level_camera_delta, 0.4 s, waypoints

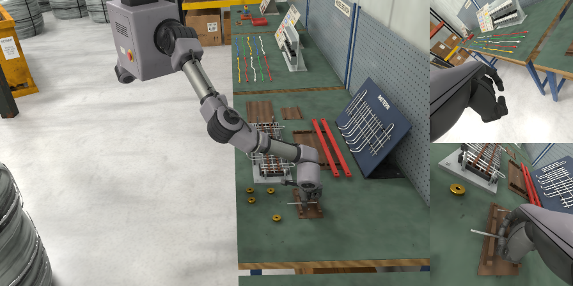R 272 941 1051, -2 100 -6, 35 7 93, 0, tips 15 39 108, 21 53 110, 5 44 71, -11 40 63, -27 38 56. L -169 762 2014, 0 100 0, -47 0 -88, 2, tips 15 -34 108, 22 -59 109, 5 -43 74, -11 -40 66, -27 -38 60. Base. Camera 955, -4 52 85, 100 7 0

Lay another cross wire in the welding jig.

R500496499t501502499i500496497m500500495r500501496l500501497 L500500500500500500501t500501500i500500500m500500500r500500500l500500500 B500500500
